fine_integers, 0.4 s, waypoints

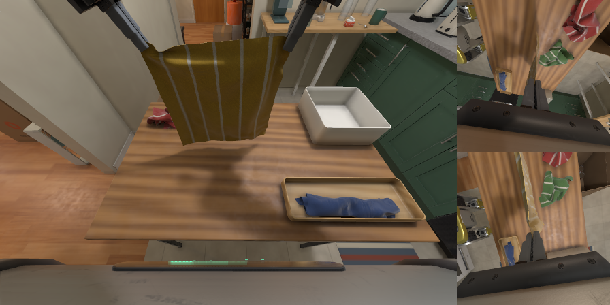R 483 -126 1214, 0 25 -97, 100 0 0, 2. L 484 182 1214, 0 -42 -91, 100 0 0, 2. Base. Head 0 54. Camera 113 0 1339, 58 0 -81, 0 -100 0
48272,-12562,121386,-20853,-20873,-2656,179,48382,18212,121397,19802,19815,-4384,176,0,0,0,4,9479

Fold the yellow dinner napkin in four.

47299,-12610,118810,-20874,-20851,-2672,294,47383,18196,118761,19793,19835,-4395,296,1,-1,0,9,9474
